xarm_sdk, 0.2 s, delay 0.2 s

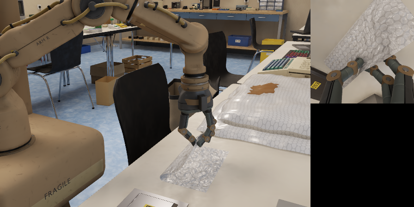R 382 257 807, 8 0 -100, 67 74 5, 8, tips 0 -5 121, 10 32 124, -10 3 120. Camera 622 -366 1122, -46 83 -32, 87 49 0
arm.set_servo_cartesian([381.6, 257.0, 806.9, 177.0, 3.1, 137.5])
arm.set_gripper_position(64)
arm.move_thumb(0.0, -4.8, 120.8)
arm.move_index(9.7, 32.0, 123.7)
arm.move_middle(-9.7, 3.2, 120.1)

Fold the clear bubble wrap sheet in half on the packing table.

arm.set_servo_cartesian([407.4, 262.7, 792.9, 176.6, 3.9, 142.6])
arm.set_gripper_position(51)
arm.move_thumb(0.0, -4.5, 120.7)
arm.move_index(9.7, 31.7, 123.7)
arm.move_middle(-9.7, 0.9, 119.6)
